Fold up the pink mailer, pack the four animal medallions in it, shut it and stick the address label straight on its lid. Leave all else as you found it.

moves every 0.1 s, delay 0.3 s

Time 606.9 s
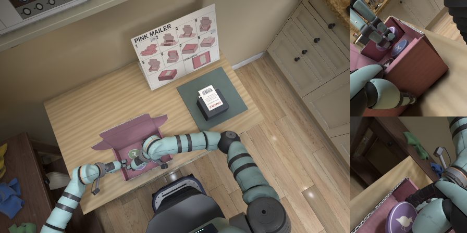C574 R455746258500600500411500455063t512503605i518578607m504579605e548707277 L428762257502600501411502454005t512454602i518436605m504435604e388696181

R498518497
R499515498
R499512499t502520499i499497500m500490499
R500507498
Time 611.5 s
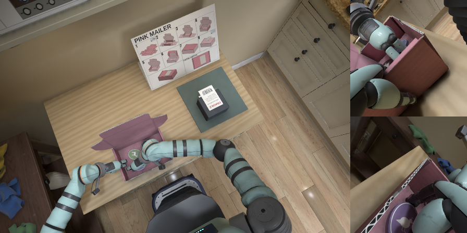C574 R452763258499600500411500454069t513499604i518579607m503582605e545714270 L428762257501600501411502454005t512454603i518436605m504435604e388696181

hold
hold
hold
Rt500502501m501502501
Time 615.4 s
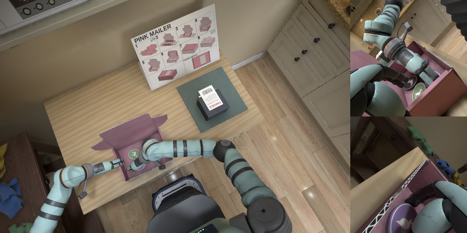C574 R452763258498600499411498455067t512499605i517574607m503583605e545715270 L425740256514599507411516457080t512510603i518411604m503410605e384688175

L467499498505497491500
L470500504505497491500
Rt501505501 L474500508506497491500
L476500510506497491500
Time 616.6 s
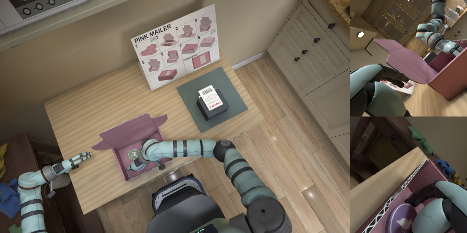C574 R452763258498600499411498455067t513499605i517574607m503583605e545715270 L393738264549580533433559455080t512510603i518411604m503410605e389696182

L514499509
L509499504
L504499501
Rt501505500
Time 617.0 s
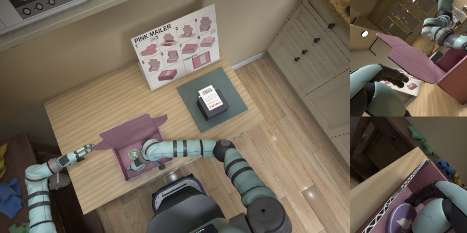C574 R452763258498600499411498455066t513500605i518575607m503583605e545714270 L398739272551578535435562455080t512510603i518411604m503410605e391698188

hold
L501498499
L502499497
L503499495
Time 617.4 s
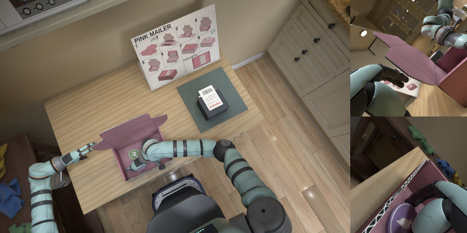C574 R452763258498600499411498455066t513500605i518575607m503583605e545714270 L400739273551579535435562455080t512510603i518411604m503410605e392698188

L504499494
L505500494
L504499494
L504499495
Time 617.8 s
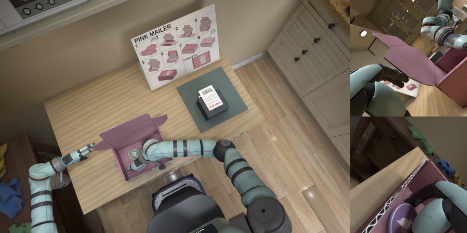C574 R452763258498600499411498455066t513500604i518575607m503583605e545715270 L400739272551579535435562455080t512510603i518411604m503410605e391699186

L504499495
Rt501506501 L504499494
L504499494
L504499494
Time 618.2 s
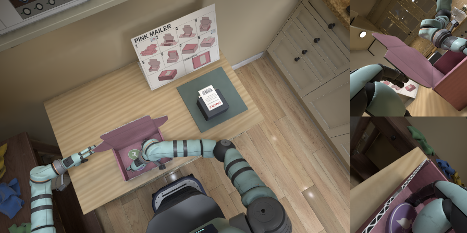C574 R452763258498600499411498455066t513500604i518575607m503583605e545715270 L402739270551579535435562455080t512510603i517411604m503410605e390699183

L504499494
L504499495
L504500495i502502500
L504500495i502503501
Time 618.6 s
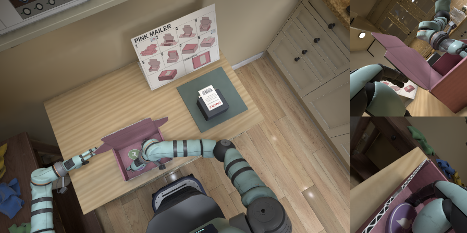C574 R452763258498600499411498455066t513500605i518575607m503583605e545714270 L403739267551579535435562455080t512510603i517411604m503410605e390700179

L504499494i502504501
L504499494i502505502
L504499494i502506502
L504499495i502507502
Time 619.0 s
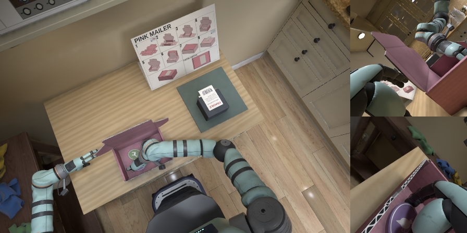C574 R452763258498600499411498455066t513500605i518575607m503583605e545714270 L404740265551579535436562455080t512510603i517412604m503410605e389700177

L504498495i502506501
L504498494i502504501
L505498494i501499500
L504498495i499492499
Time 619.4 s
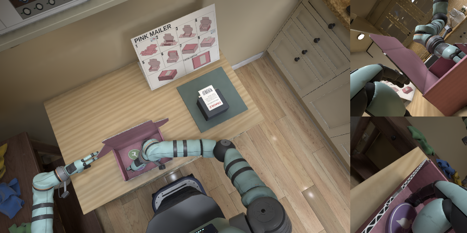C574 R452763258498600499411498455066t513500605i518575607m503583605e545714270 L405740263551579535436562455080t512510603i517417606m503410605e389700174

L504498495i499491498
L505499494m502500500
L505499494
Rt500506500 L505498495
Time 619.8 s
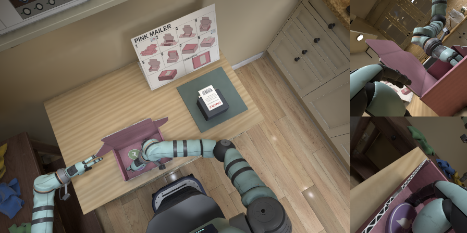C574 R452763258498600499411498455066t513500605i518575607m503583605e545714270 L406740261551579535435562455080t512510603i519417606m502411605e389700171

L505498496
L506498497m503500501
L506499497
L506499497m503499500
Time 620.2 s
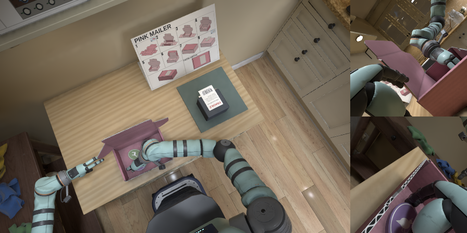C574 R452763258498600499411498455066t513500605i518575607m503583605e545714270 L408740259551579535436562455080t512510603i518411604m502411605e388700168

L506498497
L507498497
Rt500506501 L507499498
L507499498
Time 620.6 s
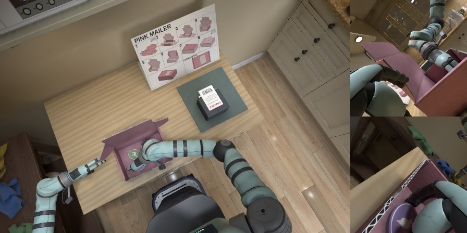C574 R452763258498600499411498455066t513500604i518575607m503583605e545715270 L410740258551579535436562455080t512510603i518411604m503410606e388701167

Rt500507501 L508499498
L506498498
L504498499
hold
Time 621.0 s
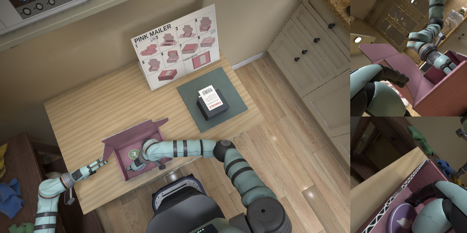C574 R452763258498600499411498455066t513500605i518575607m503583605e545715270 L412740257551579535436562455080t512510603i518411604m504411605e388701165

hold
hold
L503499501m501498500
L505499503
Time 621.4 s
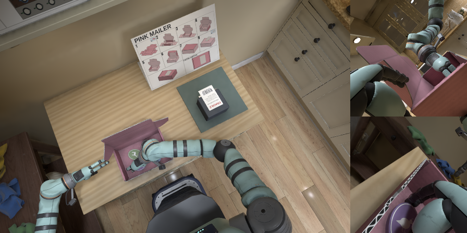C574 R452763258498600499411498455066t513500605i518575607m503583605e545714270 L413740256551578535436562455080t512510603i518411604m504411605e388701164

L506499503
L506498503m500499499
L506498503
L506499503
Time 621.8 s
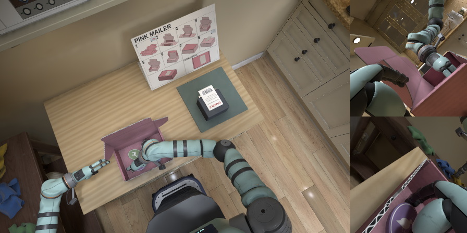C574 R452763258498600499411498455066t513500605i518575607m503583605e545714270 L414740257551578535436562455080t512510603i518411604m505410605e388701165

L506499503
L506498503m499498500
L506498503m499497500
Rt501506501 L506498503
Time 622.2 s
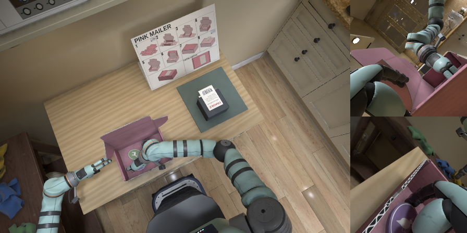C574 R452763258498600499411498455066t513500605i518575607m503583605e545714270 L416740258551578535436562455080t512510603i518411604m504411605e389702166

L506499503
L506499503
L506499504
L506499504
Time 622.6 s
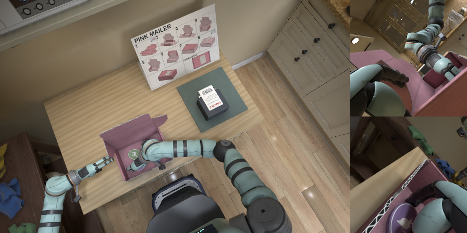C574 R452763258498600499411498455066t513500605i518575607m503583605e545714270 L418739259551578535435562455080t512510603i518411604m504410605e389702166

L506499504m499498500
L506499504
L506499504
L506499504
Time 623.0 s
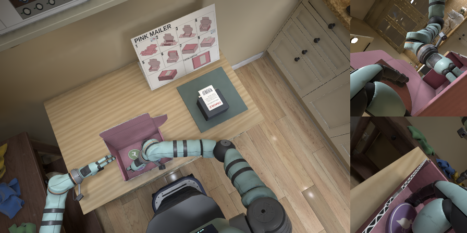C574 R452763258498600499411498455066t513500605i518575607m503583605e545714270 L420739261551578535435562455080t512510603i518411604m504410605e389703167

L506499505
L505499505
Rt501506500 L504499505
L504499505
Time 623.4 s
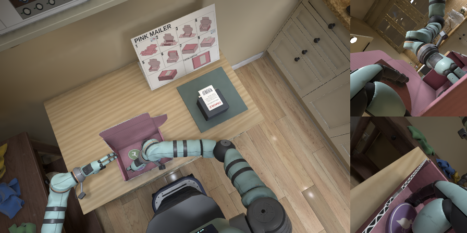C574 R452763258498600499411498455066t513500605i518575607m503583605e545714270 L422739262551578535435562455080t512510603i518411604m503410605e390703169

Rt500505500 L505499505
L504499505
L504499505m500499501
L504499505
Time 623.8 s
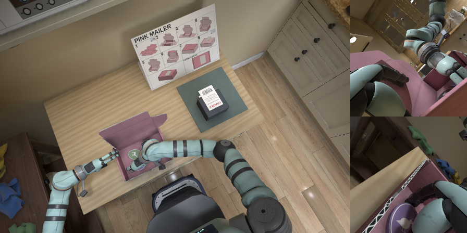C574 R452763258498600499411498455066t513500605i518575607m503583605e545714270 L424739264551578535435562456080t512510603i518411604m503410605e390704171

L504499504
Lm499500500
hold
Rt501506501 Lm500499499
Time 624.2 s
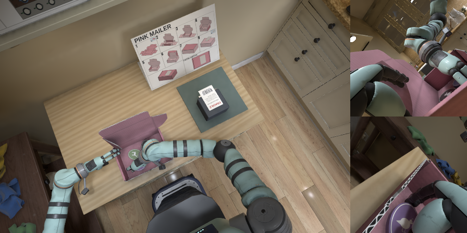C574 R452763258498600499411498455066t513500604i517575607m503583605e545715270 L425739266551578535435562455080t512510603i518411604m503410606e391704172

Lm500499499
L501499502
L501499504
L501499504
L502500504
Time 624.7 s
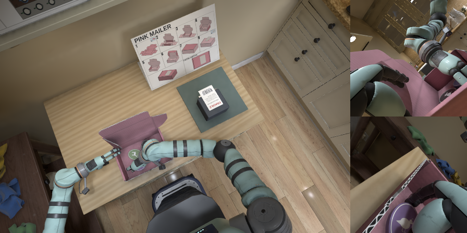C574 R452763258498600499411498455066t513500605i517575607m503583605e545714270 L425739267551578535435562455080t512510603i518411604m503410605e391704173

L502500503
L501499502
Lm499500500
Lm498500500
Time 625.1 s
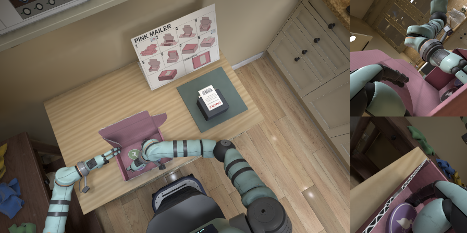C574 R452763258498600499411498455066t513500605i517575607m503583605e545714270 L426740268551578535435562456080t512510603i518411604m504410605e391704174

Lt500499500i500501500m499502500
L500499497t500493501i500507501m499508500
L498500493t500488501i500512501m500513500
L496500490t500485500i500514500m500513500e500503489
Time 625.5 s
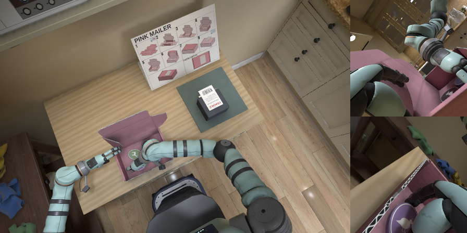C574 R452763258498600499411498455066t513500605i517575607m503583605e545714270 L426740268551578535435562456080t512510603i518411604m504410605e391704175

L496499488t500488500i500512500m500513500e500502488
L496498488t500488500i500512500m500512500
Rt500505500 L494498487t500495500i500503500m500502500
R503500500 L492497486t501482498i499511499m500505499
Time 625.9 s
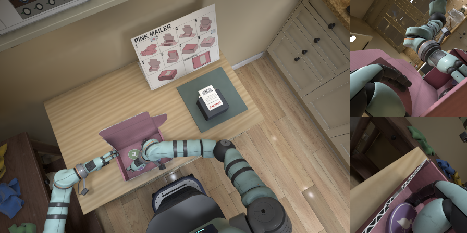C574 R452763258498600499411498455066t513500605i518575607m503583605e545715270 L424740265551579535435562455059t512497604i518425605m504424605e391705172

R504494501 L492497485500500500500t503470492i499519496m500509498
R504486501 L493497485t504460485i499527493m500515497
R502480500 L496497486t499509502i501495501m500501501
R503478500t501507501 L500496488501500503500i501486503
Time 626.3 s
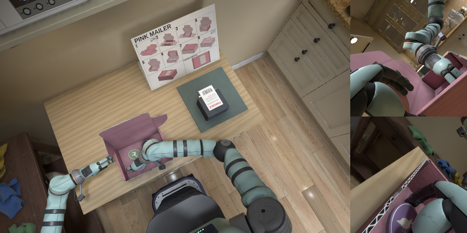C574 R452763258499600500411499455066t513500604i518574607m503583605e545714270 L421739259551579535435562455036t513483604i517436605m504432604e390704166

R504477501 L503497490501500506500
R505477503499500501500t501508501 L504497492501500507500
R507477505497501502500 L506497494501500507500t500504500
R509475506496502502500 L507497494501500508500
